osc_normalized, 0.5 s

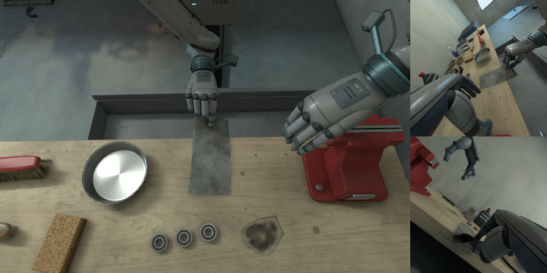R 522 6 926, 68 3 -73, 73 3 69, 0, tips 15 38 122, 17 51 120, 7 33 70, -8 29 64, -17 31 56. L 597 191 1051, 0 0 -100, -38 93 0, 60, tips 15 -10 122, 21 -85 123, 4 -85 123, -13 -85 119, -28 -87 105. Camera 804 21 1438, -43 -5 -90, -3 100 -4

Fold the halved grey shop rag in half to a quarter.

[-0.327, -0.008, 0.056, -0.005, 0.200, -0.009, 1.00, 0.000, 0.000, 0.000, 0.000, 0.000, 0.000, 0.000, 0.000, 0.000, 0.000, 0.000, 0.000, 0.000, 0.000, 0.000, 0.000, 0.000, 0.000, 0.000, 0.000, 0.000, -0.29, 0.000, 0.000, 0.000, 0.000, 0.000, 0.000, 0.000, 0.000, 0.000, 0.000, 0.000, 0.000, 0.000, 0.000, 0.000]
